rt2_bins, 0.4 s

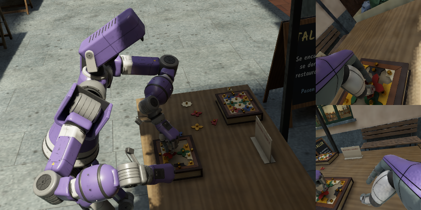R 336 -346 212, -5 71 -71, 100 7 0, 15, tips 15 26 124, 15 68 125, 6 44 74, -10 40 66. L 345 -74 96, -1 0 -100, -83 56 1, 1, tips 15 -35 124, 16 -58 126, 6 -44 66, -10 -42 59. Base. Camera 438 -1413 1135, -8 85 -51, 100 4 -9

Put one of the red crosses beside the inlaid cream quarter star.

0 128 128 128 128 128 128 217 128 128 128 128 128 128 128 128 128 128 128 128 129 108 114 127 127 130 255 128 128 128 128 128 128 128 128 128 128 128 128 128 128 128
